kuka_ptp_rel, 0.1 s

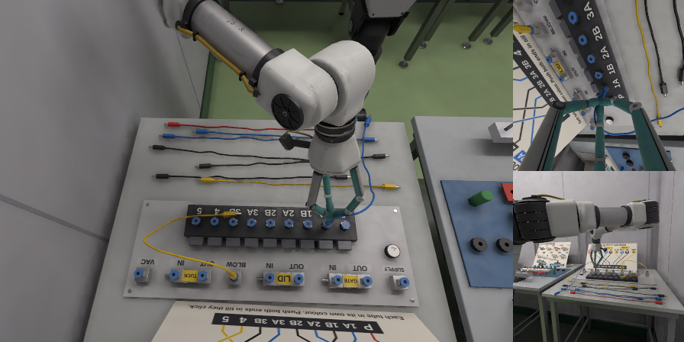R joints 105 61 -102 104 -95 65 100, 605 -232 109, 37 13 -92, -54 83 -10, 0, tips 0 -4 200, 3 4 200, -3 6 200. Torso joints 308. Base. Camera 762 -381 654, -43 0 -90, 3 100 -1

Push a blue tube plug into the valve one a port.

PTP_REL {A1 -0.14, A2 -0.04, A3 -0.04, A4 -0.06, A5 -0.09, A6 -0.14, A7 0.00}
GRIP(6.2)
